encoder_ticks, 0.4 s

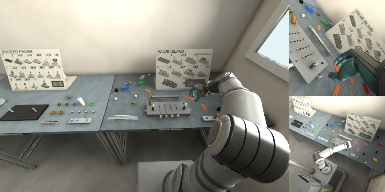R joints 25 1 -7 106 33 50 -60, 453 -150 112, 0 1 -100, 98 19 0, 30, tips 12 18 105, 18 60 105, 3 60 106. Torso joints 425. Base. Camera 22 156 552, 72 -2 -69, -3 -100 0
2332,2058,1965,3255,2426,2614,1368,30,12,18,105,18,60,105,3,60,106,425,0,0,2048

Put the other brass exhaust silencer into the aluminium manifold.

2452,2129,1869,3201,2513,2746,1116,30,12,18,105,18,61,106,3,61,106,425,0,0,2048
